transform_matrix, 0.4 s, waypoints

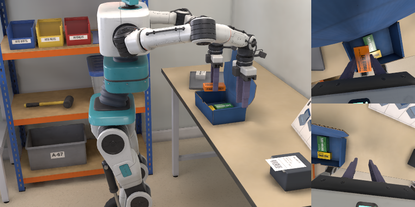R 511 -213 152, 0 0 -100, 17 -99 0, 44. L 457 72 117, 0 0 -100, -3 -100 0, 51. Base. Camera 26 -1814 857, 7 92 -40, 100 -9 -2
right matrix: 0.986 0.168 -0.002 0.511 0.168 -0.986 -0.001 -0.213 -0.002 0.000 -1.000 0.152; gripper: 0.044
left matrix: 0.999 -0.034 -0.005 0.457 -0.034 -0.999 0.005 0.072 -0.005 -0.005 -1.000 0.117; gripper: 0.051
base: 0.000 0.000 0.000

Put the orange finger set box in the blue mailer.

right matrix: 0.986 0.168 -0.002 0.511 0.168 -0.986 0.001 -0.213 -0.002 -0.001 -1.000 0.152
left matrix: 0.994 0.113 0.004 0.473 0.113 -0.994 -0.006 -0.019 0.003 0.006 -1.000 0.111; gripper: 0.038
